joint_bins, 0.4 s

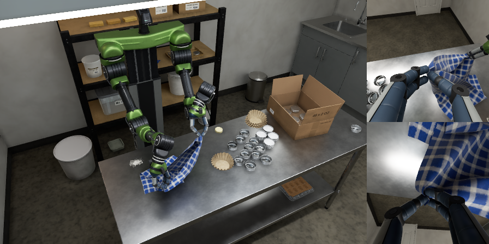R joints -6 47 71 -35 -94 -107, 774 -201 143, 23 9 -97, -31 95 2, 0, tips 0 -8 144, 12 3 146, -12 4 147. L joints -8 39 112 45 -109 97, 672 61 312, 66 -13 -74, -26 -96 -7, 0, tips 0 9 146, 12 -6 147, -12 -6 147. Torso joints 625. Camera 1586 -471 1241, -70 33 -63, 43 90 0

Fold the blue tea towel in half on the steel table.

143 141 164 136 113 113 0 128 128 128 128 128 128 128 128 128 117 145 115 86 124 80 1 128 128 128 128 128 128 128 128 128 128
